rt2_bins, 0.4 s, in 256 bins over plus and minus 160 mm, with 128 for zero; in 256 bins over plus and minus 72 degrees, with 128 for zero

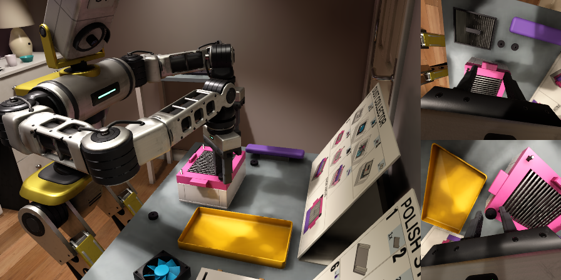R 438 -25 899, 0 0 -100, -72 70 0, 37. L 381 157 940, 0 0 -100, 100 1 0, 58. Base. Camera 710 -734 1351, -35 83 -43, 93 36 -6

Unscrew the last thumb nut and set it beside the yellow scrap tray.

0 128 128 128 128 128 128 186 128 128 128 128 128 128 121 128 128 128
